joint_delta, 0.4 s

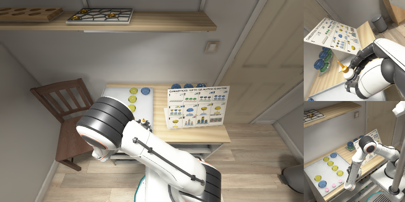R joints -69 45 119 -83 95 -138, 418 214 110, 92 -22 -32, -27 -95 -13, 28, tips 22 40 177, 34 89 178, 9 90 178, -14 59 84, -30 58 76. Torso joints 586. Base. Head 0 50. Camera 17 159 828, 64 0 -77, 0 -100 0

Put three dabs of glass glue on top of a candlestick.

R482520507496490426485t500507498i500496499m500497499r500500500l501500500 B500500500
